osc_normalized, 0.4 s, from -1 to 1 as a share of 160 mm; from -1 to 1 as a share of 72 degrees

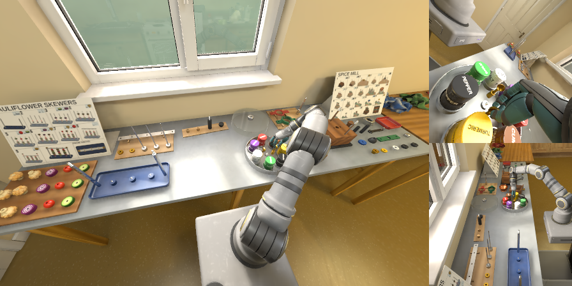R 413 -262 71, 0 7 -100, 10 99 7, 4, tips 13 30 104, 18 46 106, 3 46 105. Base. Camera 16 142 636, 64 -13 -75, -20 -98 0

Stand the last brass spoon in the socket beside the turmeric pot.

[-0.001, -0.001, 0.031, 0.000, 0.000, -0.007, 0.74, -0.002, -0.033, 0.004, -0.001, 0.033, 0.003, 0.000, 0.030, 0.003, 0.000, 0.000, 0.000]
